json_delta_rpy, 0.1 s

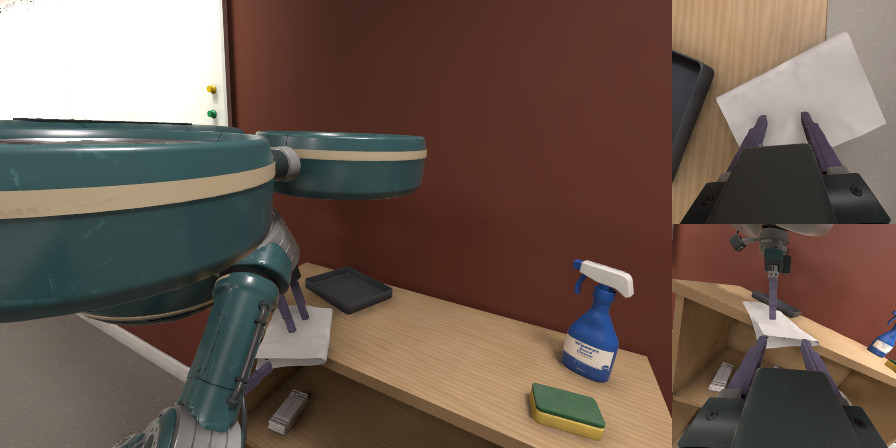R 97 -101 15, 100 0 1, 0 -94 34, 50. L 277 -65 15, 5 -37 -93, -99 -13 0, 50. Camera -303 -513 459, 82 50 -27, 53 -85 3

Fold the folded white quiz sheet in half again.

{"right": {"position": {"x": 0.0, "y": -6.3, "z": -0.5}, "rotation": {"roll": 6.5, "pitch": -0.2, "yaw": -1.2}}, "left": {"position": {"x": -1.1, "y": -2.0, "z": 0.0}, "rotation": {"roll": 0.4, "pitch": 0.0, "yaw": 3.7}, "grip": 0.63}}
